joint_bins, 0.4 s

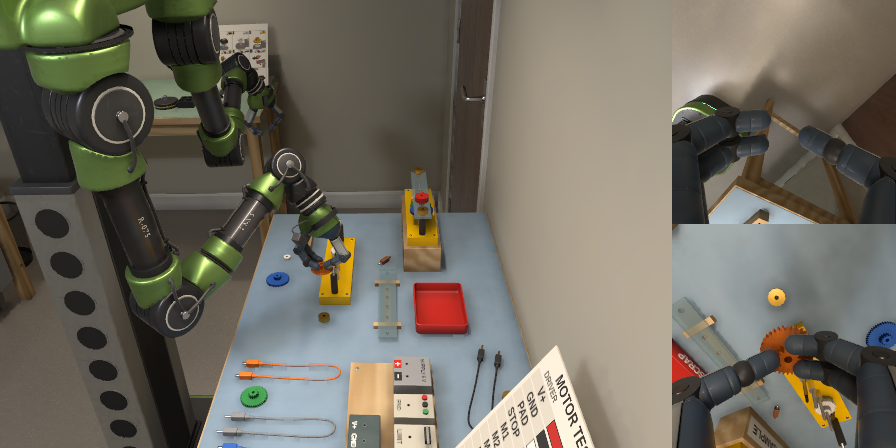R joints -52 -1 123 -40 -105 -121, 356 22 126, 0 0 -100, -92 40 0, 6, tips 0 -12 129, 12 9 131, -12 14 131. L joints 95 22 94 35 -95 127, 100 759 141, 0 0 -100, 85 53 0, 22, tips 0 20 130, 12 -19 130, -12 -19 131. Torso joints 596. Base. Camera 499 -1005 851, -9 85 -51, 100 7 -5

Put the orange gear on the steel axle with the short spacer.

115 153 99 140 148 111 0 128 128 128 128 128 128 128 127 127 128 128 128 128 128 128 45 128 128 128 128 128 128 128 128 128 128 128 128 128
